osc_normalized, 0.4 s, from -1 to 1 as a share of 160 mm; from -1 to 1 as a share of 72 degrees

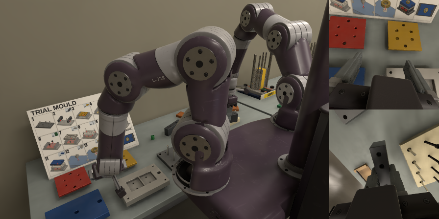R 420 -298 122, 0 0 -100, 95 -30 0, 26. L 423 314 96, 70 -10 -71, -14 -99 0, 94. Base. Camera -224 451 644, 76 -47 -44, -54 -84 -5

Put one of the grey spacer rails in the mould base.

[0.010, 0.237, 0.009, -0.001, -0.002, -0.220, 0.75, 0.000, 0.000, 0.000, 0.000, 0.000, 0.000, -1.00, 0.000, 0.000, 0.000]
